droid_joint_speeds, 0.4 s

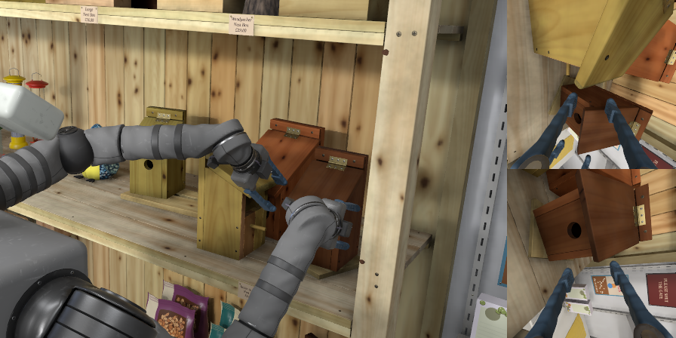R joints 45 -4 7 97 158 87 -122, 781 -236 1138, 94 8 -34, 35 -4 94, 75. L joints 104 6 -91 67 -145 83 -48, 772 -41 1177, 76 -5 -65, 65 1 76, 58. Camera -342 -690 1599, 81 52 -27, 55 -83 5

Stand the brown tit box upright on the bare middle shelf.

[0.22, -0.05, 0.07, -0.51, 0.02, -0.37, 0.03, 0.39, -0.14, -0.33, 0.06, -0.82, 0.11, -0.31, -0.30, 0.53]
